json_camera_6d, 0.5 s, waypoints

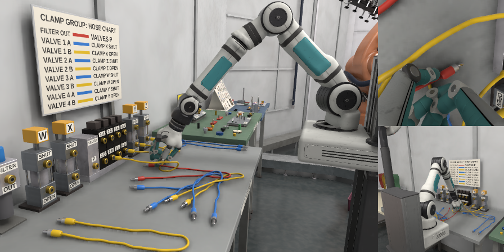R -121 135 1087, -47 85 24, -16 -35 92, 24, tips 0 -16 146, -20 7 93, 16 21 146, -9 13 146, 12 4 124. Base. Camera 393, 1 -98 -22
{"arm": {"position": [-0.121, 0.135, 1.087], "rotation": [-0.866, -0.397, -0.303, -0.160, -0.354, 0.921], "gripper": 0.024, "thumb": [0.000, -0.016, 0.146], "index": [-0.020, 0.007, 0.093], "middle": [0.016, 0.021, 0.146], "ring": [-0.009, 0.013, 0.146], "little": [0.012, 0.004, 0.124]}, "base": [0.000, 0.000, 0.000]}

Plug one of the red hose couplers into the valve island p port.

{"arm": {"position": [-0.122, 0.143, 1.089], "rotation": [-0.866, -0.398, -0.304, -0.160, -0.354, 0.921], "gripper": 0.024, "thumb": [0.000, -0.017, 0.147], "index": [-0.020, 0.007, 0.094], "middle": [0.016, 0.021, 0.146], "ring": [-0.010, 0.013, 0.147], "little": [0.013, 0.004, 0.124]}, "base": [0.000, 0.000, 0.001]}
